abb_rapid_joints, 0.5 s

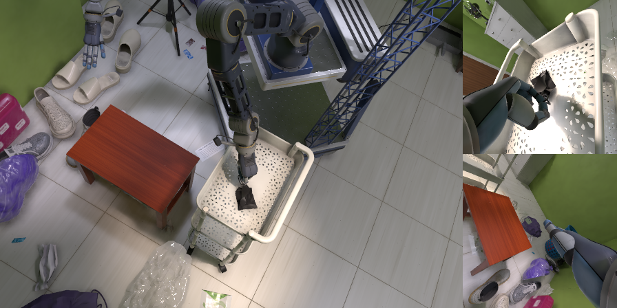R joints 34 90 61 62 -28 42 -74, 830 -98 633, 2 10 -99, 36 93 10, 27, tips 47 87 62, 22 122 80, 4 131 84, -15 119 85. L joints 14 59 -36 127 7 -18 58, 447 495 651, 0 0 -100, 9 -100 0, 0, tips 14 -33 91, 16 -43 92, 6 -37 54, -8 -36 48. Torso joints 416. Camera 794 878 1842, -25 -35 -90, -95 28 16
T_ROB_R: MoveAbsJ [33.9,90.0,61.0,61.8,-28.5,41.8,-74.0], vmax, fine, tool0;
T_ROB_R: g_MoveTo 26.7;
T_ROB_R: Set_thumb [46.7,87.1,62.0];
T_ROB_R: Set_index [22.3,122.0,79.8];
T_ROB_R: Set_middle [3.7,130.6,83.9];
T_ROB_R: Set_ring [-14.5,119.2,85.1];
T_ROB_L: MoveAbsJ [14.4,59.1,-36.3,127.4,7.2,-18.5,57.8], vmax, fine, tool0;
T_ROB_L: g_MoveTo 0.0;
T_ROB_L: Set_thumb [14.4,-33.0,91.0];
T_ROB_L: Set_index [15.9,-43.5,91.8];
T_ROB_L: Set_middle [5.5,-37.5,54.0];
T_ROB_L: Set_ring [-8.4,-35.6,48.4];
Set_torso [416.3];

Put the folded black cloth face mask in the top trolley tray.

T_ROB_R: g_MoveTo 26.4;
T_ROB_R: Set_index [22.2,122.3,80.0];
T_ROB_R: Set_middle [3.7,130.3,84.6];
T_ROB_R: Set_ring [-14.6,120.0,83.4];
T_ROB_L: MoveAbsJ [16.4,53.6,-38.3,126.5,4.1,-14.3,55.1], vmax, fine, tool0;
T_ROB_L: Set_thumb [15.2,-38.0,88.4];
T_ROB_L: Set_index [16.8,-38.7,89.2];
T_ROB_L: Set_middle [5.5,-37.5,53.9];
T_ROB_L: Set_ring [-8.3,-34.8,49.0];
